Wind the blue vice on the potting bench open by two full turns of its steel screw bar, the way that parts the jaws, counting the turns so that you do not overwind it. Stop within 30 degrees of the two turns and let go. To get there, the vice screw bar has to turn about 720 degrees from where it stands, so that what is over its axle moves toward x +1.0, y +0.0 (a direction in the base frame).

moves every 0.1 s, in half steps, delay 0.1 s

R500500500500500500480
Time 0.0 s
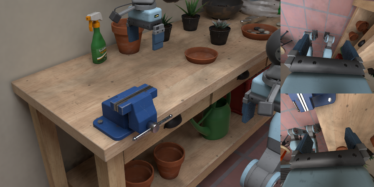C530 R501585475500600500429500571094e528564568 L566599382500600500429500571094e654566335

R505500493500502506500
R513500481500508516461
R523502466500512524500
R533504453501514531479
R536510444501514534500
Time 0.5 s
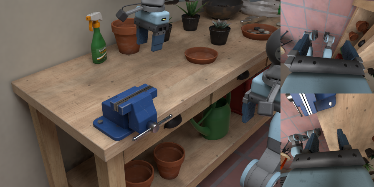C530 R504586469486599501435491575044e527566565 L566599382500600500429500571094e654566335

R539518439499514533480
R538522437501516531500e477516435
R537526439502516533484e475500432
R536532441501514534500e475496429
R535538443499514533500e478498426
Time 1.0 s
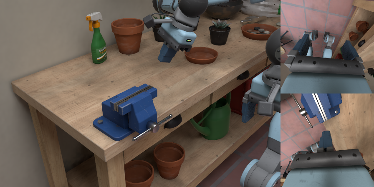C530 R515591453456590506453472583000e521571549 L566599382500600500429500571094e654566335

R531540444499514533500e480496419
R529546445502514533500e482492412
R528550447502516533500e486492408
R526552448499516533500e488474401
R523558450499514533500e487450394
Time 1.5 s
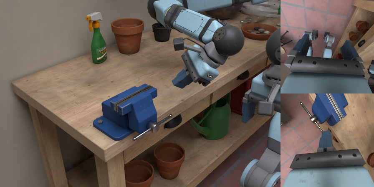C530 R523604437432572515477460588000e516569526 L566599382500600500429500571094e654566335

R519560454501514531500e494438381
R513562460501516531500e506440373
R509564465502516533500e517450371
R503568470501514531500e528466374
R496570474501514531500e536484380
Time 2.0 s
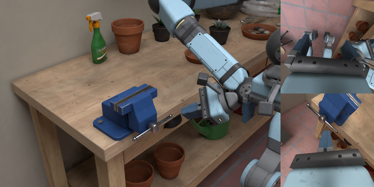C530 R527621426415547526503456590000e516555493 L566599382500600500429500571094e654566335

R490568482501516531500e541496389
R485562495501516531500e543504404
R483548502499512530500e539504423
R484534506500510524500e530506447
R488518505501506513500e521504466
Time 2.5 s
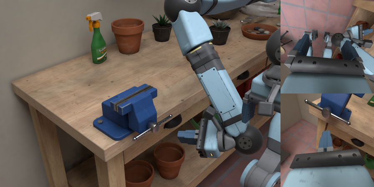C530 R523637424410520538528460587000e527554464 L566599382500600500429500571094e654566335

R496508501
R501502502500500500500
hold
R500500500
R490502506
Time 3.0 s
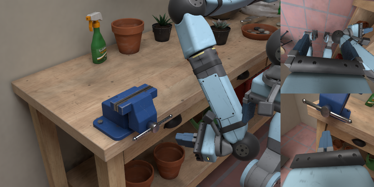C530 R522639424410516540531461587000e530554460 L566599382500600500429500571094e654566335

R475506520
R463506530
R456506538
R459504538
R468500536
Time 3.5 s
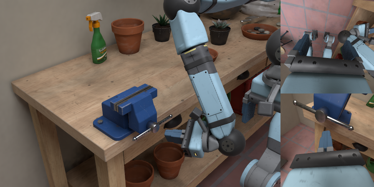C530 R513640431410516540531461587000e527553465 L566599382500600500429500571094e654566335

R483492529
R497484521
R508472515
R511462512
R509450508
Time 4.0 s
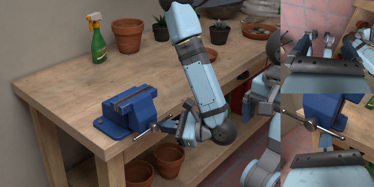C530 R511636437410517539531461587000e524549471 L566600382500600500429500571094e654566335

R504438502
R492436491
R482440479
R471450467
R463466458
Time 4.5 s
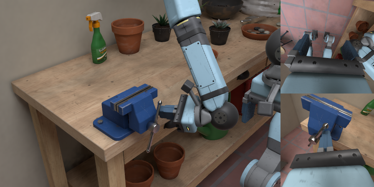C530 R509621435410517540531461587000e523537475 L566599382500600500429500571094e654566335

R458484452
R456500450
R459518453
R463534458
R467548462
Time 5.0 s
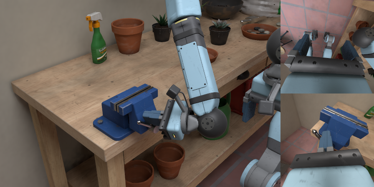C530 R498620424410516541532461586000e525537470 L567599383500600500429500571094e654566335

R479562473
R492568488
R505568503e503556492 Le500498500
R517564520
R526560530
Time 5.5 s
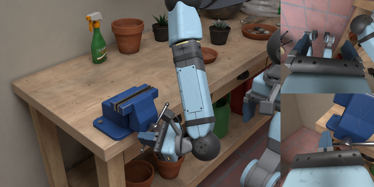C530 R496635420410516540532461587000e527549464 L567599382500600500429500571094e654566335

R536548538
R544530547
R548508548
R547492547
R541474541
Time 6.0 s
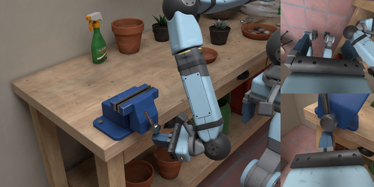C530 R506642430410516539531461587000e526554466 L566599382500600500429500571094e654566335

R540460539
R529444530
R515434517
R500434500498502501500
R489434488
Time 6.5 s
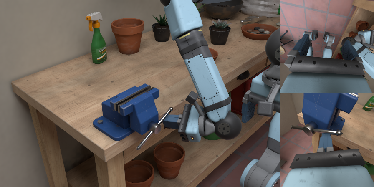C530 R513630437410517539530461587000e523545472 L566599382500600500429500571094e654566335

R479438476
R470448465
R463470458
R458488452
R458504452
